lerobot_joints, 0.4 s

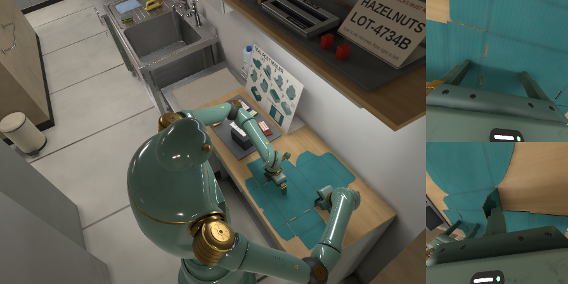R joints 62 33 -65 80 112 -90 58, 517 -130 49, -5 45 -89, 10 -89 -45, 0. L joints 75 21 -96 104 91 -99 124, 408 47 16, 12 1 -99, 12 -99 0, 110. Torso joints 367. Base. Camera 71 -571 1212, 10 63 -77, 93 -34 -16
{"right_j1.pos": 62.5, "right_j2.pos": 33.4, "right_j3.pos": -64.9, "right_j4.pos": 80.1, "right_j5.pos": 111.6, "right_j6.pos": -89.9, "right_j7.pos": 57.8, "right_grip.pos": 0, "left_j1.pos": 74.5, "left_j2.pos": 20.7, "left_j3.pos": -96.4, "left_j4.pos": 103.7, "left_j5.pos": 90.6, "left_j6.pos": -98.6, "left_j7.pos": 123.6, "left_grip.pos": 100, "t1.pos": 366.7, "forward.pos": 0.0, "left.pos": 0.0, "turn_left.pos": 0.0}

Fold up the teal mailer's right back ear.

{"right_j1.pos": 65.3, "right_j2.pos": 24.5, "right_j3.pos": -72.7, "right_j4.pos": 78.2, "right_j5.pos": 101.0, "right_j6.pos": -91.8, "right_j7.pos": 69.3, "right_grip.pos": 0, "left_j1.pos": 73.4, "left_j2.pos": 20.6, "left_j3.pos": -96.7, "left_j4.pos": 102.7, "left_j5.pos": 89.1, "left_j6.pos": -97.6, "left_j7.pos": 122.7, "left_grip.pos": 100, "t1.pos": 366.0, "forward.pos": 0.0, "left.pos": -0.2, "turn_left.pos": 0.0}
